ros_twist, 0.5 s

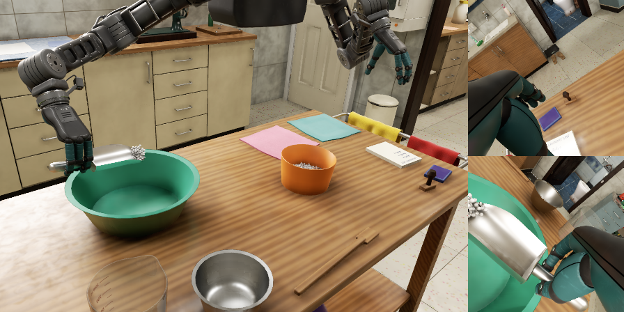R 205 -733 161, 1 -11 -99, 99 16 -1, 0, tips 17 43 124, 22 61 123, 6 33 83, -13 58 123. L 397 165 288, 0 0 -100, -100 0 0, 96, tips 15 12 123, 21 -106 124, 4 -106 125, -13 -107 122. Camera 997 -955 602, -67 58 -47, 63 77 5

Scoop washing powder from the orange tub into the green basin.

right_twist: {linear: {x: 0.010, y: 0.015, z: 0.054}, angular: {x: -0.58, y: 0.34, z: -0.01}}
right_gripper: {position: 0.000}
right_thumb: {thumb_x: 0.000, thumb_y: 0.000, thumb_z: 0.000}
right_index: {index_x: 0.000, index_y: 0.000, index_z: 0.000}
right_middle: {middle_x: 0.000, middle_y: 0.000, middle_z: 0.000}
right_ring: {ring_x: 0.000, ring_y: 0.000, ring_z: 0.000}
left_twist: {linear: {x: 0.000, y: 0.000, z: 0.000}, angular: {x: 0.00, y: 0.00, z: 0.00}}
left_gripper: {position: 0.096}
left_thumb: {thumb_x: 0.000, thumb_y: 0.000, thumb_z: 0.000}
left_index: {index_x: 0.000, index_y: 0.000, index_z: 0.000}
left_middle: {middle_x: 0.000, middle_y: 0.000, middle_z: 0.000}
left_ring: {ring_x: 0.000, ring_y: 0.000, ring_z: 0.000}
